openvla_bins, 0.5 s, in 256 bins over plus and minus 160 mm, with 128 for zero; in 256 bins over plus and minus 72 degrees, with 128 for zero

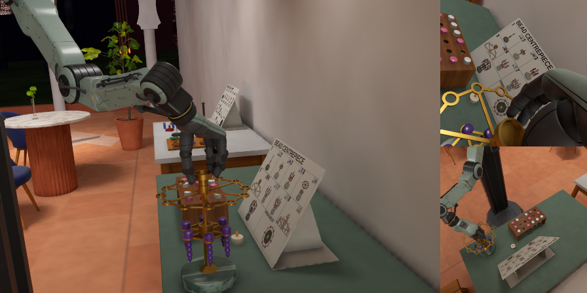R -42 65 1035, 5 97 22, 67 -20 71, 55, tips 19 19 149, 31 93 150, 8 93 150, -13 48 79. Camera 594, -5 -97 -23

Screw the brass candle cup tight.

128 128 128 128 109 123 122 128 128 128 128 128 128 128 128 128 128 128 128
